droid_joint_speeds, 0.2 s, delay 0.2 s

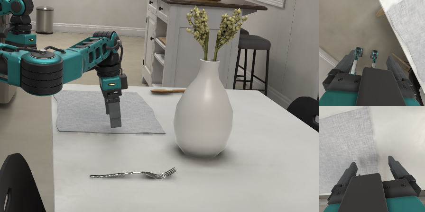R joints 51 83 -46 103 80 -89 60, 416 -471 792, 16 -7 -98, -67 -74 -5, 94. L joints 92 7 -83 77 91 -97 70, 472 -24 829, 0 0 -100, 0 -100 0, 94. Torso joints 20. Camera -680 -1353 1232, 80 53 -27, 57 -81 8

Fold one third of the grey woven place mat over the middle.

[-0.01, 0.02, 0.00, 0.02, -0.01, 0.02, 0.03, 0.00, 0.00, 0.00, 0.00, 0.00, 0.00, 0.00, 0.00, 0.00, 0.000]
